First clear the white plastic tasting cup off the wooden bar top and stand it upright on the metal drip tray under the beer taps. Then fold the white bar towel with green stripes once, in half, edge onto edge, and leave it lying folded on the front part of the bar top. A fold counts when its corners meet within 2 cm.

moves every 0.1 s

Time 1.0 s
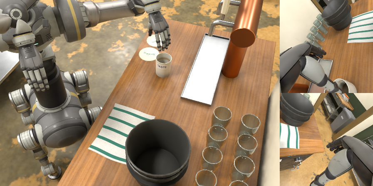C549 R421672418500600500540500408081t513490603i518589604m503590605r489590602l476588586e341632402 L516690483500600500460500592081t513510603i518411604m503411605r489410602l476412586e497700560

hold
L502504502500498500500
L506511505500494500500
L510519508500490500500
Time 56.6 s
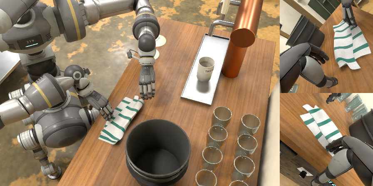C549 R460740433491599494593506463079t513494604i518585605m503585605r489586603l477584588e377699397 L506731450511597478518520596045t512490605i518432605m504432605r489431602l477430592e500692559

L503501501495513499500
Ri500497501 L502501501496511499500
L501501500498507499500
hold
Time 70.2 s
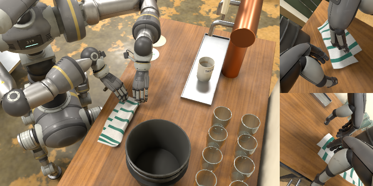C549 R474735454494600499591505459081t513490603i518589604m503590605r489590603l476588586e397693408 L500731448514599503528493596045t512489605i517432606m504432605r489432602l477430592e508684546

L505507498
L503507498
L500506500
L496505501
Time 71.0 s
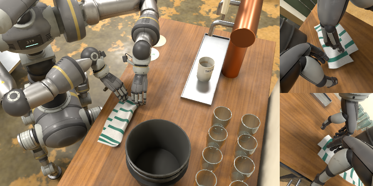C549 R474735454494600499591505459081t513490603i518589604m503590605r489590603l476588586e397693409 L498736448514599503528493596045t512489605i517433605m504432605r489432602l477430592e508684546

L496507500
L497508500
L499507500
L500505500
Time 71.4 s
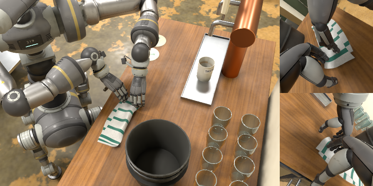C549 R474735454494600499591505459081t513490603i518589604m503590605r489590603l476588586e397693409 L497739448514599503528493596045t512489605i517433605m504432605r489432602l477430592e509684545

L500504500
L500504500
Li501499500
hold
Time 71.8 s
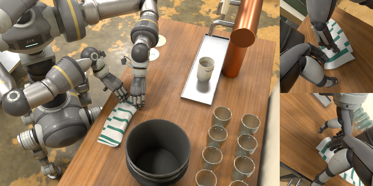C549 R474735454494600499591505459081t513490603i518589604m503590605r489590603l476588586e397693409 L497739448514599502528494596044t512489605i517434605m504432605r489432602l477430592e509684545

Li501498500
R499500498
R491498490501498499500e487504491
R482496480503497499500 L500501501i501497501
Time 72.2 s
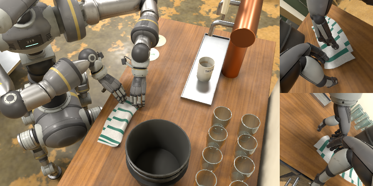C549 R471734451495600500592505461081t513490603i518589604m503590605r489590603l476588586e394694407 L497739448513599502528494596044t512489605i518433605m504432605r489432602l477430592e509684545

R476497467504497499500 L500492500
R475498458503497499500 L498483499
R476500454 L490480493498500501500i500500499
R477501454 L480484487495500502500i499501500
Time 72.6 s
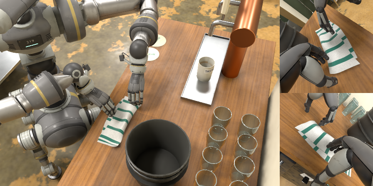C549 R461734432496600504593505464081t513490603i518589604m503590605r489590603l476588586e376694396 L494733446512599500528496596045t512489605i518431605m504432605r489432602l477430592e509684545

R479501453 L473492481493501502500
R480502455 L468499478492500502500i500501500
R485508467 L465502476491500503500
R492513482 L465503477491500503500
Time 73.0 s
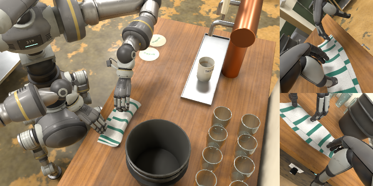C549 R454736415496600504593505464081t513490603i518589604m503590605r489590603l476588586e361693391 L480732435509599488528509595045t512489605i518432605m504432605r489432602l477430592e513679536

R497511492 L468505478491500503500
R499506497 L472506481492500503500
R500504500 L482510489495500502500
R500504501 L493513496498500501500
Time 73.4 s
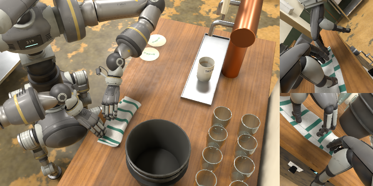C549 R453739414496600504593505464081t513490603i518589604m503590605r489590603l476588586e359695391 L470736428507597478528519594045t512489605i518432605m504432605r489432602l477430592e516675523

R501503501 L500514499
R500503500 L501512500
R499503498 L500507500
R498503496
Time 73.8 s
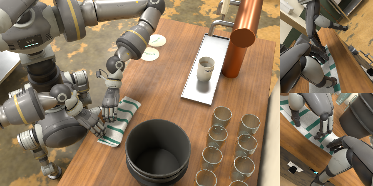C549 R453739414496600503593505464081t513490603i518589604m504590605r489590603l476588586e359695391 L469739428506597478528519594044t511489605i518432605m504432605r489432602l477430592e516675521

R499502494m500499500
R498502494 Lt502501500
R498502494 Lt503501500
R498502494
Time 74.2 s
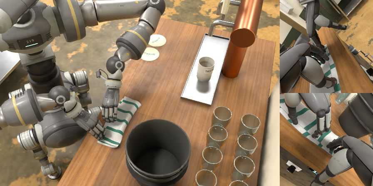C549 R453740412496600503593505464081t513490603i518589604m505590605r489590603l476588586e358695391 L469739428507597479528519594044t511489604i518432605m504432605r489432602l477430592e516675521

R499502495m498498500
Lt503501500
Rm497498501 Lt504501500
hold
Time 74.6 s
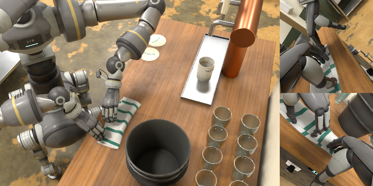C549 R453740411496600503593505464081t513490603i518589604m504590605r489590603l476588586e357695391 L470739428507597479528519594045t511489604i518432605m504432605r489432602l477430592e516675521

hold
hold
R499502496 Lt504501501
R498502495
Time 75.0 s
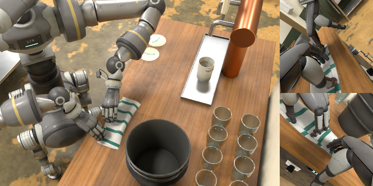C549 R452739411496600503593505464081t513490603i518589604m504589605r489590603l476588586e357695391 L470739428507597478528519594045t512489604i518432605m504432605r489432602l477430592e516675521

R497502494 Lt505501501
R498502495m498499501
R499502496
hold
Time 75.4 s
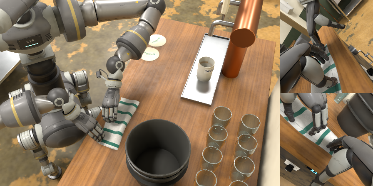C549 R452739410496600503593504464081t513490603i518589604m504589605r489590603l476588586e356695390 L470739428507597478528519594044t512489604i518432605m504432605r489432602l477430592e516675521

hold
hold
R499494498 L501493500
R499486498 L502482501t505503501i500499500m500499500r500499500l500499500
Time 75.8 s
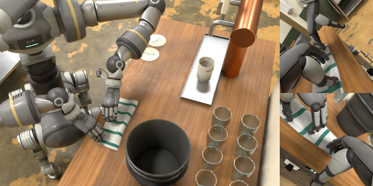C549 R452738409496600504593505464081t513490603i518589604m502589606r489590603l476588586e356694390 L470737428506598479528519594045t516490605i518432605m504432605r489432602l477430592e516675521

R500479499 L505472504500499500500t500502500
R499476500m501500499 L510469510502498501500t497501500i500498500m500498500r500498500l500498500
R496475497500500499500 L519471519504497502500t497503499i500496500m500496500r500496500l500498500
R493475494499500499500t500501501i500499501m501499500r500499500l500499501 L526476526505496502500t498502499i500497500m500498500r500497500l500498500
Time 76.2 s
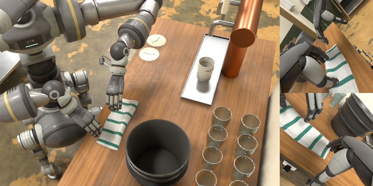C549 R451727408497600503593504464081t513490603i518589604m503588605r489590603l476588586e355689389 L476724434505598483524516596051t514493605i518429605m504429605r489429602l477427592e514677533

R490475492 L528478529505496502500t499505500i500495500m500495500r500495500l500496499
R488474490499500499500t500502501i500498501m501498500r500498500l500498501 L528478530506496502500t499501500i500499500m500499500r500499500l500498500
R487475489 L529478530507496502500t499504500i500496500m500496500r500496500l500496499
R487475488499500499500t500502501i500498501l500501500 L529479530507496502500t500501500i500498500m500498500r500498500l500499500
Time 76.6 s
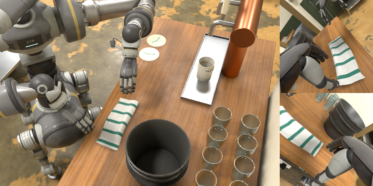C549 R445715403498600502593502464081t513492604i518587605m504586605r489587603l477586587e350682388 L488714448503600492518508598059t513496605i518425605m504425605r489425602l477423591e507689548

R487476489499500499500t500503501r500499500l500499500 L529479530506496502500t500505500i500495500m500495500r500495500l500496499
R488477490499500499500t500509502i500495501m500498500r500498500 L528480528506496502500t500501500i500499500m500499500r500499500l500499500e492510511
R490482491499500499500t500501500i500501500m499500500 L522484522505496501500t500504500i500496500m500496500r500496500l499496498e495503507
R493487493t500498500i500501500m500499500 L515489514503497501500t500506500i500494500m500494500r501494500l499494497
